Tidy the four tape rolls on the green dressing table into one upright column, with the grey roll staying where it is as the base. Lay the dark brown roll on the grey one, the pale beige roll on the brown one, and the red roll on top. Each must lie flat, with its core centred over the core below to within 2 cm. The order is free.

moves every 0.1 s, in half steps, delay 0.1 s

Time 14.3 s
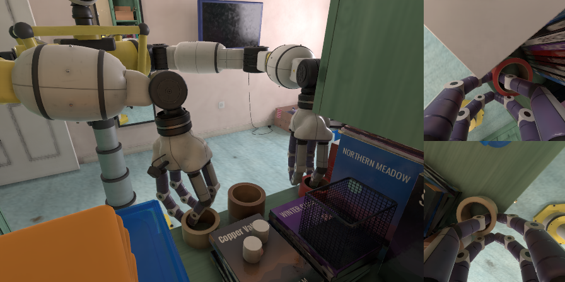C525 R485615378512599494410514542005t530485734i529515735m471510733r471491733e360516356 L574615415498599486488486402006t529517733i529486733m471491734r471510734e551532542

R500448500 L497446501
R500430500e496460505 L493436501
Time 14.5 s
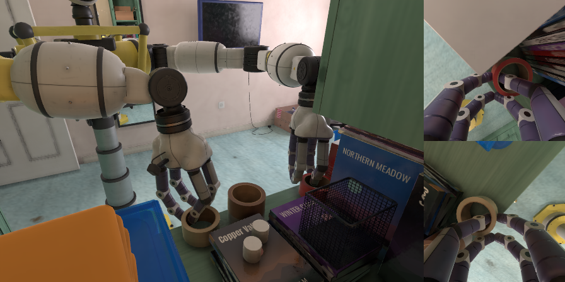C525 R485611378513599494410514542005t530485734i529515735m471510733r471491733e360514356 L574611415498599486488486402006t529517733i529486733m471491734r471510734e551530542

R502412501e497452507 L490434502
R508404502e503450512 L489434504
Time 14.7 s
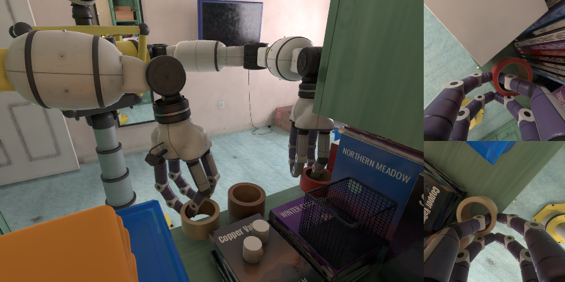C525 R485603378513599494410514542005t530485734i529515735m471510733r471491733e359509356 L573604415499599486488486402006t529517733i529486733m471491734r471510734e551527542

R529410509 L488432503
R554424517 L488434503
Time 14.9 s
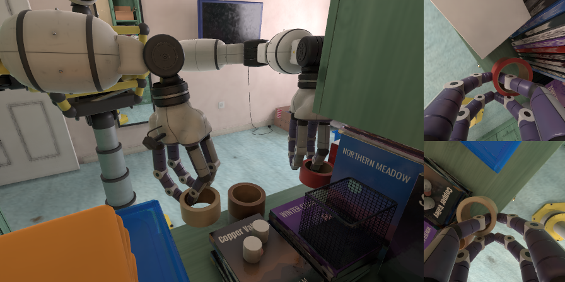C525 R486592378513599494410515542005t530485734i529515735m471510733r471491733e361504358 L572596415499599486488486402006t529517733i529486733m471491734r471510734e551523542

R576452527 L488442503e497468496
R592476531 L489452504e497472496
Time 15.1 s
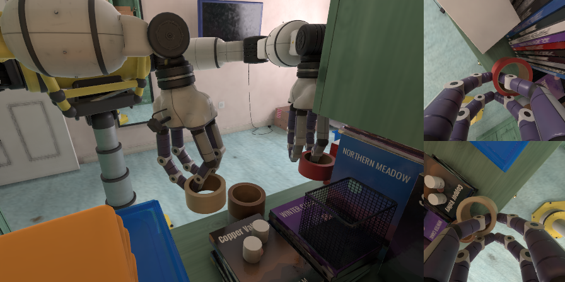C525 R492585380513599495410514542005t530485734i529515735m471510733r471491733e368502364 L571590415499599486488486402006t529517733i529486733m471491734r471510734e551520543

R593496533 L493470501e498484499
R587502531 Le499492497
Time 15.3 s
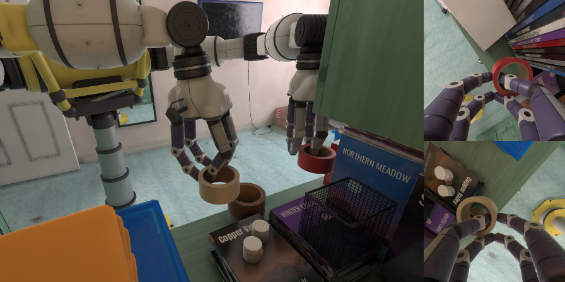C525 R502583384511599496410512542005t530485734i529515735m471510733r471491733e379503371 L569585416499599486488486402006t529517733i529486733m471491734r471510734e551518542

R565512522497502496500 L500500500
R544520514
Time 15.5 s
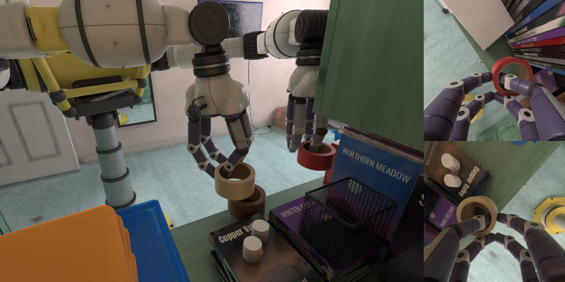C525 R511584387510599496410511542005t530485734i529515735m471510733r471491733e386504378 L569585416498599486488486402006t529517733i529486733m471491734r471510734e551518542

R522518506
hold
